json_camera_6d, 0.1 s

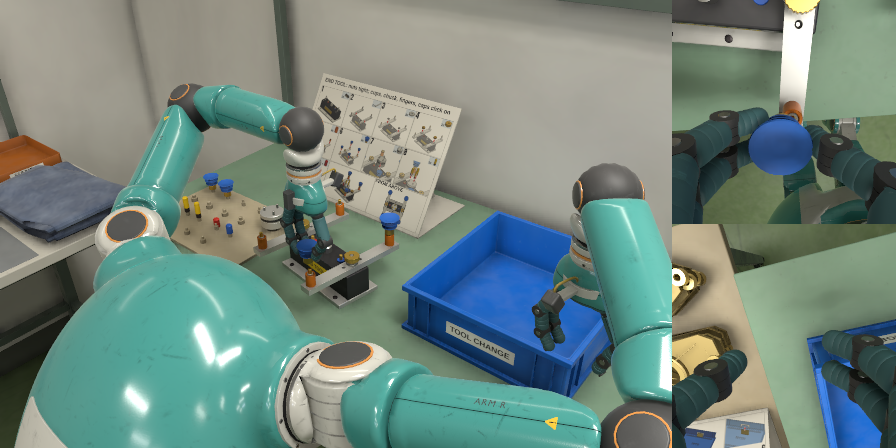R 318 167 835, 5 85 52, -61 -39 69, 51, tips 0 -34 145, 12 34 147, -12 34 147. L -49 45 1141, 3 84 54, 64 40 -65, 22, tips 0 20 145, 12 -18 146, -12 -20 146. Camera 774, -4 -85 -52
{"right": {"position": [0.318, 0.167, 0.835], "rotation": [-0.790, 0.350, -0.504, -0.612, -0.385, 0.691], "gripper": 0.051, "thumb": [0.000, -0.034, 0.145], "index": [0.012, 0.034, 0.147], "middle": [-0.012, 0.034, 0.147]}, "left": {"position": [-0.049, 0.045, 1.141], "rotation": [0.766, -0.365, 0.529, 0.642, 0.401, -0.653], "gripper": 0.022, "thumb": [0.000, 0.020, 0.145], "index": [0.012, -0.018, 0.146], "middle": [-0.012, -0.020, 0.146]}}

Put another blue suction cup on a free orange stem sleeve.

{"right": {"position": [0.318, 0.167, 0.835], "rotation": [-0.790, 0.350, -0.504, -0.612, -0.386, 0.690], "gripper": 0.051, "thumb": [0.000, -0.034, 0.145], "index": [0.012, 0.034, 0.147], "middle": [-0.012, 0.034, 0.146]}, "left": {"position": [-0.047, 0.047, 1.134], "rotation": [0.783, -0.355, 0.512, 0.622, 0.410, -0.667], "gripper": 0.007, "thumb": [0.000, 0.005, 0.139], "index": [0.012, -0.007, 0.142], "middle": [-0.012, -0.008, 0.142]}}
